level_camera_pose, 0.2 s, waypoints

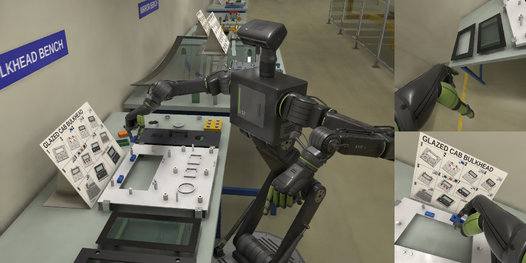R -265 661 1337, -7 96 -27, -97 0 24, 3, tips 18 34 124, 16 59 126, 6 45 62, -10 43 56, -22 41 51. L 236 650 851, 0 100 -1, 91 1 41, 71, tips 15 13 123, 16 -104 124, 6 -43 74, -10 -40 66, -21 -39 60. Base. Camera 846, -1 43 90, 100 1 0
R434665584493596473403500524003t500500500i500500500m500500500r500500500l500500500 L559662463500600499591501541071t500500500i500500500m500500500r500500500l500500500 B500500500

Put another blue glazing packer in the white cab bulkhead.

R442665573494596473402500520000t501516495i503484494 Li500499500r500500499
